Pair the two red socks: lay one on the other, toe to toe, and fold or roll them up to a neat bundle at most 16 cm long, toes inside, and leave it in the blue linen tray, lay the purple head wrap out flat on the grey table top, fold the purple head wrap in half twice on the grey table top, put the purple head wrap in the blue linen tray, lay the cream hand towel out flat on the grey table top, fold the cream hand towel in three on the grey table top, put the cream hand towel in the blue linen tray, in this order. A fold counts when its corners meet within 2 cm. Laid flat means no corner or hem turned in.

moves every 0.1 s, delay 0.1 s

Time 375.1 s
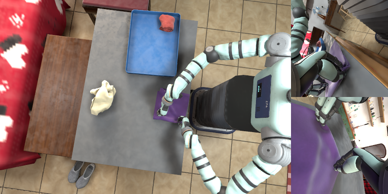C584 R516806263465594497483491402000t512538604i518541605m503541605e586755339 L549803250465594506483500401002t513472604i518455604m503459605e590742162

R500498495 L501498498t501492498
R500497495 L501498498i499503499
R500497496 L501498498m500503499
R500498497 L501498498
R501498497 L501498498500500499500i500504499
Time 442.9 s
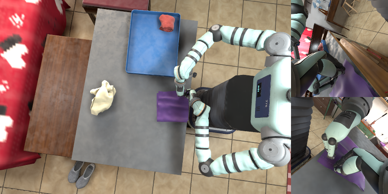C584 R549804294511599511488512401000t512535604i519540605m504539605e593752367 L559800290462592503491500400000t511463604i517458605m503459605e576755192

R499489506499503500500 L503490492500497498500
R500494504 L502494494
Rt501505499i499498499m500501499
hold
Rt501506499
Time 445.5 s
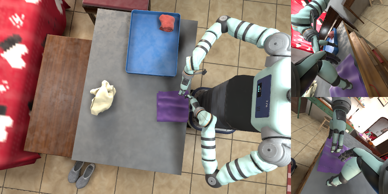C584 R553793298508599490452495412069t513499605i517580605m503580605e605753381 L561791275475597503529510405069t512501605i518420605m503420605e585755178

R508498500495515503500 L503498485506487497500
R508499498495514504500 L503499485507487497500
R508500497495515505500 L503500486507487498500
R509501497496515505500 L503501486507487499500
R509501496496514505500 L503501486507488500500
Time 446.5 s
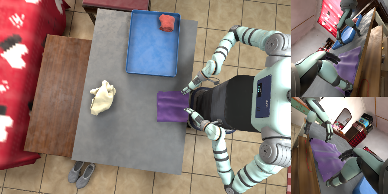C584 R560794295480595475416471455070t513498605i517580605m503581605e631774375 L562792259477596518570530435070t512502605i518419605m503419605e611764165

R506505493498515507500 L503504491506488503500
R505505494499515507500 L502504493506488503500
R505506494499515507500 L502506495505488504500
R503509493500515507500 L501509497505487505500
R502513492501514507500 L501512497505487505500e533515517
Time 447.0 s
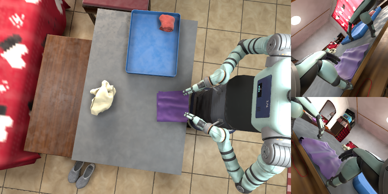C584 R562796292462590479411458482070t513498605i517580605m503581605e649785359 L563795254467592523581540457070t512502605i518419605m503419605e629772167

R502517492501513506500 L501514498504488505500
R502516493501511505500 L501514499503490505500
R502511495501508504500 L501511500502492504500
R501506498500505503500 L501506500500495502500
L501501500500498501500
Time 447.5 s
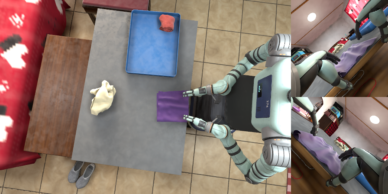C584 R562804290449586490414449501070t513498605i517580605m503581605e659788343 L563802253455587521584550477070t512502605i518419605m503419605e645778177

R500500500
hold
hold
hold
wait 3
R499504501501500500500 L500504502
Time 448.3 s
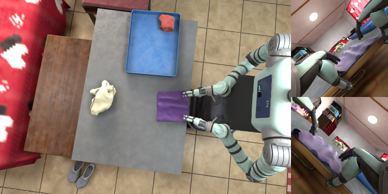C584 R562805289448585491414448503070t513498605i517580605m503581605e660789343 L563803252454586521584550479070t512502605i518419605m503419605e646779178

R498509501 L499509502
R498510501 L499510503499501500500
R499510501 L500509503
R500506501 L501505502e498501501
L501501501
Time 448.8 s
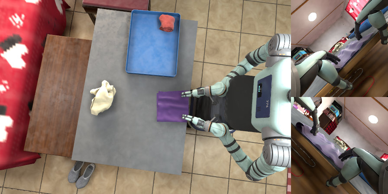C584 R561810290448585492414448502070t513498605i517580605m503581605e660789343 L563808254454586520584550477070t512502605i518419605m503419605e646780179

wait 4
L500498500
hold
hold
hold
R500499500 L500499500
R500500500 L500500500
hold
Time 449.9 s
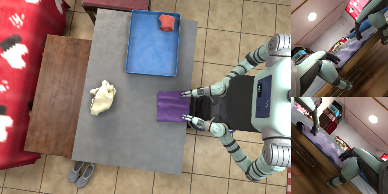C584 R561810290448585492414448502070t513498605i517580605m503581605e660789343 L562808254454586520584550477070t512502605i518419605m503419605e645780179

R501500501 L501500500
R501501501 L501500500
L501500501
R501500500 L501500501
R500501500 L500501500
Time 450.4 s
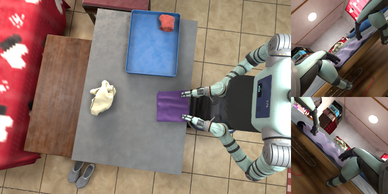C584 R561811290448585492414448502070t513498605i517580605m503581605e660789343 L563809254454586520584550477070t512502605i518419605m503419605e646780179

L500500500
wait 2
Lm500502500
R501500500m500498500
R503500500 L502500500
R505500500 L503500500
R506500500i501499500m500497501 L504499500
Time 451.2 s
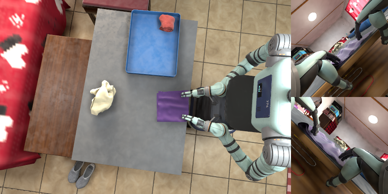C584 R562811290448585492415448502071t513498605i517581605m503582605e660789343 L563809253454586520583550477071t512502605i518419605m503418605e646780179

R507500499 L504500499i500501500m500503501
R507500499 L503500499
R507500499 L503499500
R507500499m500495500 L504500500m500505501
R506500499 L503500500
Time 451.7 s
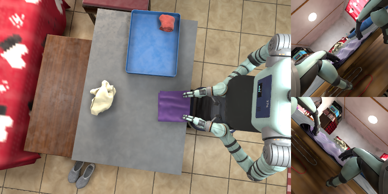C584 R565812289448585492415448502071t513498605i518581605m503583605e663788343 L564809253453586520583550477071t512502605i518419605m503417605e648779179

R504500500i499498501 L502500500m500506500
Rm501495501 Li500501501
hold
Rm500495500 Li500502501m500506500
Li500502500
Rm500495500 Lm500506500
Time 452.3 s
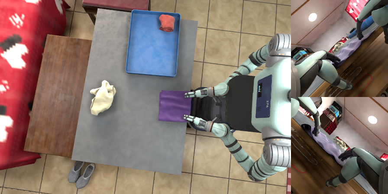C584 R566811289448585492415448502070t513498605i518581606m504581605e665788343 L565809253453586520583551477071t512502605i518419606m503419605e649779179

Rm500495500
Ri500499500 Lm500506500
R501501500 L501500500
R504501500i500499499m500495500 L502500500
R506500500 L503500499
R507500499 L504500499
R507501499 L504500500m500506501
R507500499m500495500 L504500500i500501500
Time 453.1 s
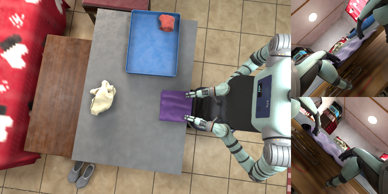C584 R568811289448585492415448502070t513498605i518580605m504581605e667788343 L566809253453586520583551477070t512502605i518420605m503419605e650779179

R507500499i500501501 L504500499
R507500500 L504500499
R506501500
Rm500495501 Li500499500
L501500500
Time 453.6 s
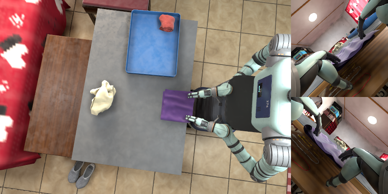C584 R572811289448585492415448502070t513498605i518581606m504581605e670787343 L568809252453586520583551478069t512502605i518420605m503420605e651778178

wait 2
L500501500m500505500
hold
L500501500
Rm500494500
L500502500
hold
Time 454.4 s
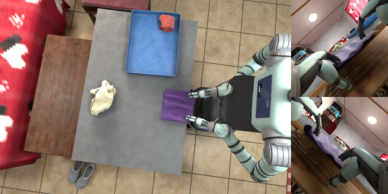C584 R572811288448585492415448502070t513498605i518581606m504581605e670787343 L568809252453586520583551478070t512502605i518419605m503419605e652778178

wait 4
R500500501
R500500503 L499502500
R501501503
R501501503 Li500501500
R500500503
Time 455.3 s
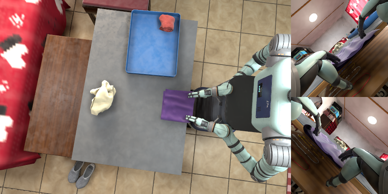C584 R572811289448585492415448502070t513498605i518581606m504580605e670787343 L568809252453586521583551478070t512502605i518419605m504419605e652778178

R500500503m499495501 Lm500506501
hold
hold
R497502499500501505500 L499502501501499504500
R496503497501501511500m498496500 L498503502503499510500
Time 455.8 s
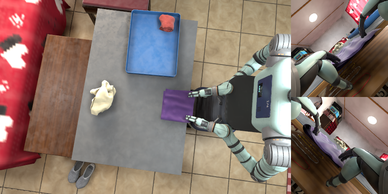C584 R572811290448585492415448502070t513498605i518581606m504580606e670787344 L568809252453586521583551478070t512502605i518419605m504419605e652778178

R497503498500500513500 L497503502504500512500
R497503499500500513500 L497503501503500512500e514502512
R497503500500500513500m500500499 L498504501503500512500i500499500m500502500
R498503500500500512500m500501500 L498504501503500511500m500501500
R499502500500500507500m501502500 L499503501502500507500m499500500
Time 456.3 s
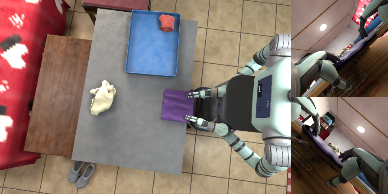C584 R570812289429570493429429502068t513498605i518581606m502577605e671787344 L567810253435572525570569482068t512502605i518420605m504423606e660779185

Rm501503500 Lm500499500
Rm501503500
Lm500499500
R500499500 Lm500499500
Lm500499500
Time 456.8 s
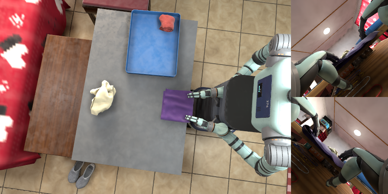C584 R569812289425566493434425502070t513498605i518581606m503580605e669787344 L567811253431567526565574483069t512502605i518419605m504421605e659780185

Lm500499500
R499500500 L500500501m500499500
Lm500499500
R500499500 L500499500m500499500
hold
hold
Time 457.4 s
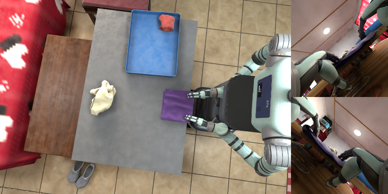C584 R569813289425566493434425502070t513498605i518581606m503580605e669787344 L566811253431567526565574483070t512502605i518419605m503419605e659780185

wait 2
R499496500t500505500i500496500m500495500 L498496501t500495500i500506500m500506500
R497493500500499501500t500511500i500490500m500489500 L496492502t500489500i500511500m500511500
R496492500t500511500i500490500m500488500 L495491502500501501500t500489500i500512500m500512500
R495493501t500511500i500490500m500488500 L495491501t500489500i500512500m500512500
R495493500t500510500i500490500m500488500 L496491501t500490500i500512500m500512500
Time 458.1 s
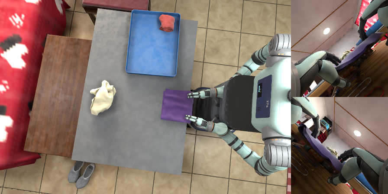C584 R568811289425565492435424502053t513507605i518573606m503571605e669787344 L565809254431567526565574483053t513494605i518428605m503428605e659780186

R496493500t500510500i500490500m500489500 L496492501t500490500i500511500m500511500
R498495500t500509500i500494500m500495500 L498495501t500491500i500505500m500505500
Rt500503500i500494500m500497500 Lt500497500i500503500m500504500
Rt500503500 L500498501t500496500
Rt500503499i500495499m500497499 Lt500497499i500504499m500503499
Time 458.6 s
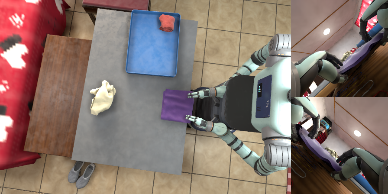C584 R566809289425565492434424502029t513519605i518561606m503559605e668787344 L563807254431567526565574482028t513481605i518441605m503441605e658780186

Rt500509498i500492498m500495499 Lt500498500i500501500m500501500
Rt501510498i500492498m500494499 Lt500496499i500503499m500502499
Rt500506499i500496499m500496500 Lt501493498i500504499m500502499
Rt500502500
Lt500497499i500502500m500501500
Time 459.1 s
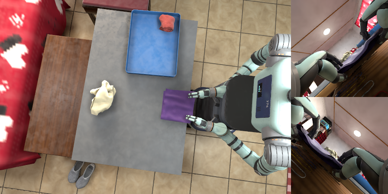C584 R566808289424565492435424502016t513526603i518554605m503555605e668787344 L563806254431567526565574482020t513477604i518445605m504444604e658781186

Rt500499500i500498500 Lt500500501i500500501
Lt500502501m500500501
Rt500499500
Ri500499500 Lm500501500
hold
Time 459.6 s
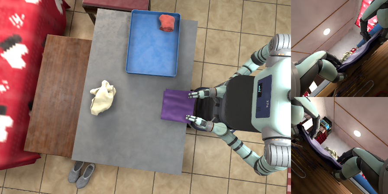C584 R566808289424565492435424502019t513523604i518554605m503555605e668787344 L563806254431567526565574482019t513476604i518445605m504445605e658781186

Rt500502500i500498500 Lt500498500i500502500m500502500
R500497500500500497500t500506499i500495499m500496499 L499497500500500498500t500493499i500505499m500503500
R499495500500500494500t501511497i499492498m500494498 L499496500499500495500t501488497i500508498m500505499e505500505
R498495500500500494500t501512496i499491497m500494498 L499495501499499494500t501488496i500508497m500505498
R498495501500500494500t501510497 L499494501499499495500t500491497i500506498m500505498
R499495501499500494500m500497499 L499495501498500495500
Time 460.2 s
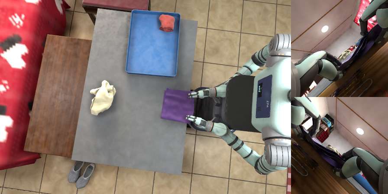C584 R566807288430571492429430502008t514530602i517551604m503550604e669787342 L563805254435572525570569482004t514467602i518452604m504449604e659781188

R499495500499500494500 L499496501498500495500
Rt500506499i500495499 L500498500499500496500i499504499m500502500
Ri500494499m500498500 Lt500495499m500502500
Li499505499
Rt500506498i500494499m500497500 Lt501494498m500503499
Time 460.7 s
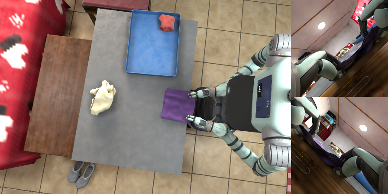C584 R565806288434575492425434502003t514533603i517548604m503548604e668787341 L563804254440576524574564481002t513466602i517452604m503450604e656781185

Rt500507497i500494498 Li500506498m500504499
Rm500496499 Lt501493498
Rt500508497i500493498
Li500506498
hold
Rt500509497m501497499 Lm500504499
R500497500 L499497501i499507498
R498490501500500498500 L497490501500500499500
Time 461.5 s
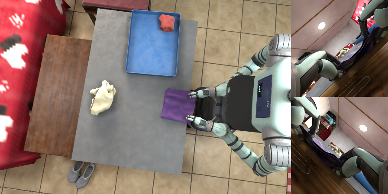C584 R565806288434575492425434502002t514531603i518546605m503546604e668787341 L563804254440576524574565481002t514466603i518453604m503451605e656781185

R496483501500500497500m500497499 L496483501499500497500t500492497
R496480501501500497500t500509497 L496479501499500497500m501504498
R496479501501500497500 L496479501499501497500i500507497
R495479501500500497500i499494498e490502498 L496480501499501497500
R496482501500500497500 L497482501499500498500
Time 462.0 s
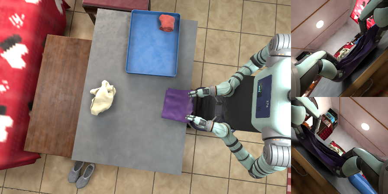C584 R563797289438578492421438502001t514533603i518546605m503546604e666788340 L560795255444579523577560480001t513466603i517453605m504452605e650781182

R498489500i499493497m500496499 L498489501
L500495501500500500500
hold
hold
Rt501510497
hold
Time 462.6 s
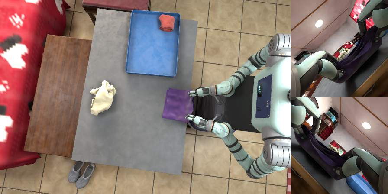C584 R562794289440580492420440502001t513533603i517546604m503546605e664788339 L560792255445580523578559479001t513466603i517453604m504452605e647781182

hold
hold
Ri500492497
Rm501496498
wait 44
R498491501499500499500 L498492501500500498500
R495483502499500497500 L494484502499500497500
R491478503500500496500e482503493 L490478502498500495500
R488473503500500495500e471503497 L487473503498500494500
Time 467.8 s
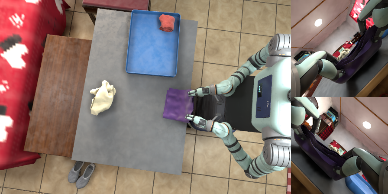C584 R561790289442581492419442502001t514533603i518546605m504546605e662789337 L558789255447582522579557479001t513466603i517453604m504452605e644781182

R486471504500500494500e463501500 L486471504498500494500
R485471505500501494500e459499499 L485471504499500494500
R484473505499501494500e458497498 L484473505498500494500
R483473505499500494500e457495498 L483474505498500494500
R482475506500500494500e457492498 L482474506498500495500
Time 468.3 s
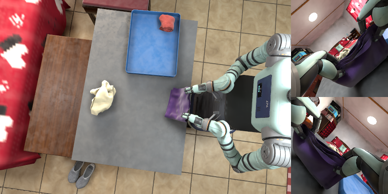C584 R553777291451587492413451503001t514533603i518546605m504546605e642789336 L550775257457588520585547477001t513466603i517453604m504453605e627785190

R481476506500500494500e458489499 L481476506498500495500
R480476506500500494500e459486500 L480477507499499495500
R479477506500500495500e460484502 L479477507499499495500
R480478507500500495500e461483504 L480477507498500495500e463489524
R480477508500500495500e463480506 L481477508498500495500e460483514
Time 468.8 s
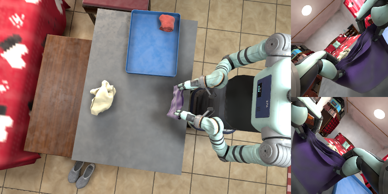C584 R542765294461592491408461503001t514533604i518546605m504546605e619782336 L539763260467593517590537476001t513466603i517453604m504453605e608783206

R480477509500500495500e465478508 L481477509499500495500
R481478510500500495500e467476511 L481478510499500495500e466480514
R483479510500500496500e471477512 L483479510499500496500e467478508
R485480509500500496500e476478511 L485480509499500497500
R489484507e482482509 L489485507499500498500e481484507
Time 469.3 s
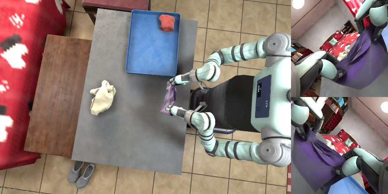C584 R531754299471595492404471502001t514532604i518546605m504546605e600770340 L528751265476596515593527475001t513466603i517453604m504453605e588773213

R494489506500500499500e489488508 L493489505499499499500e486488501
R498494503
L501497500500500500500
hold
L501498500
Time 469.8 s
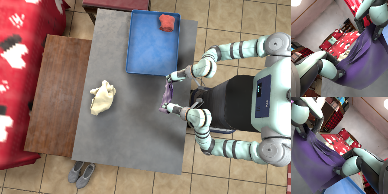C584 R527749302474596491404474502001t514532604i518546605m504546605e595765343 L524747267479597513594524475001t513466603i517453604m504453605e582768216

hold
hold
hold
R502498500 L502498499
hold
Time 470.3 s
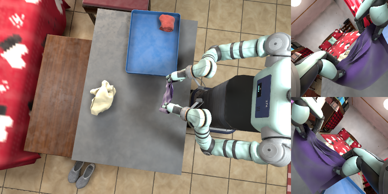C584 R527749302473596492404474502001t514532604i518546605m504546605e595765343 L524747267479597513594524475001t513466603i517453604m504453605e582767216

hold
hold
hold
hold
hold
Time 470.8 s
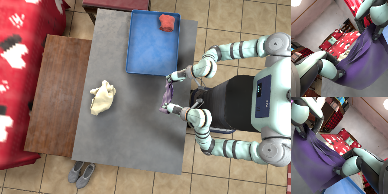C584 R528749302473596492404474502001t514532604i518546605m504546605e595765343 L524747267479597514594524475001t513466603i517453604m504453605e582768216

hold
B500499500
B502493500
B506482500
L501499504500500500500 B510470500
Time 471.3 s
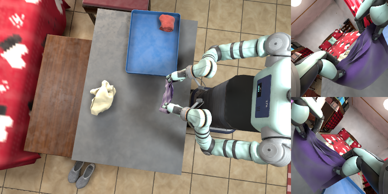C584 R528749302473596492404473502001t514532604i518546605m504546605e595765344 L524747267479597514594524475001t513466603i517453604m504453605e581768217

L500499508 B514460500
B516451500
B518445500
B519442499
B519441499
